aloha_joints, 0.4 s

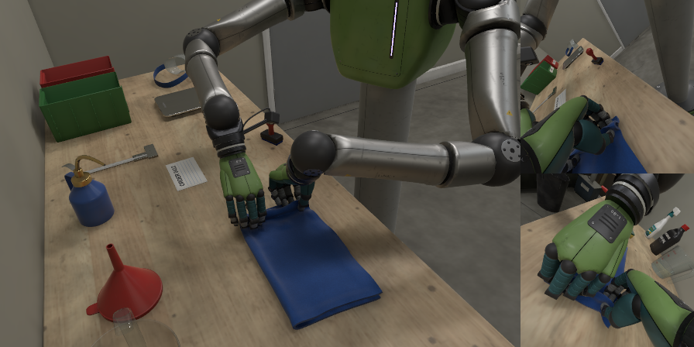R joints 73 23 -87 83 77 -47 -4, 579 34 918, 1 1 -100, 45 89 1, 6, tips 15 42 121, 21 62 125, 4 64 124, -12 60 122, -28 62 110. L joints 50 28 -50 87 89 -92 -69, 491 84 919, 0 0 -100, 45 89 0, 6, tips 15 -40 122, 21 -61 124, 4 -62 124, -12 -59 122, -28 -61 109. Camera 987 522 1476, -55 -61 -58, -70 71 -9
[0.872, 0.487, -0.867, 1.520, 1.551, -1.606, -1.213, 0.07, 0.015, -0.040, 0.122, 0.021, -0.061, 0.124, 0.004, -0.062, 0.124, -0.012, -0.059, 0.122, -0.028, -0.061, 0.109, 1.279, 0.404, -1.517, 1.457, 1.349, -0.822, -0.066, 0.06, 0.015, 0.042, 0.121, 0.021, 0.062, 0.125, 0.004, 0.064, 0.124, -0.012, 0.060, 0.122, -0.028, 0.062, 0.110]

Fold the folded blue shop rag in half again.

[0.872, 0.486, -0.869, 1.518, 1.551, -1.608, -1.217, 0.00, 0.017, -0.053, 0.117, 0.021, -0.052, 0.122, 0.005, -0.058, 0.123, -0.012, -0.056, 0.121, -0.027, -0.058, 0.109, 1.283, 0.399, -1.519, 1.448, 1.355, -0.838, -0.064, 0.00, 0.017, 0.051, 0.118, 0.021, 0.054, 0.122, 0.004, 0.059, 0.123, -0.012, 0.060, 0.122, -0.028, 0.061, 0.110]
